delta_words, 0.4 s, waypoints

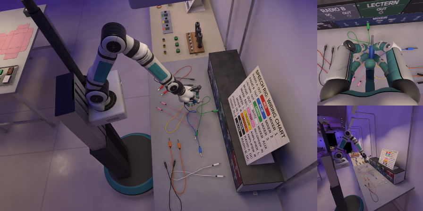R 75 1144 741, 51 86 8, -69 46 -56, 26, tips 0 -25 147, 24 -8 147, 4 17 149, 12 -17 93, -9 -4 142. Base. Camera 2225, -11 84 53, 99 13 0

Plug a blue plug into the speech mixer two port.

R right 3 down 82 away 50 tipaway 1 ccw 2 tipright 3 close 15t500500500i500500500m495493496r500500500l504504497
